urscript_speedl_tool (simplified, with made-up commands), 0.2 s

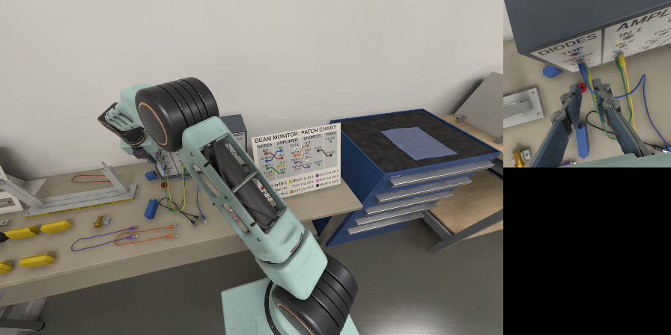R -396 525 548, -9 93 37, 98 2 19, 22. Base. Head -14 46. Camera 707, 0 72 70, 100 0 0

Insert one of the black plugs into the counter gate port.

speedl(in_tool([-0.148, 0.048, -0.066, -0.39, 0.02, 0.92]), a=5)
rq_move(215)
set_base([0.000, 0.000, 0.00])
set_head([0.00, 0.00])
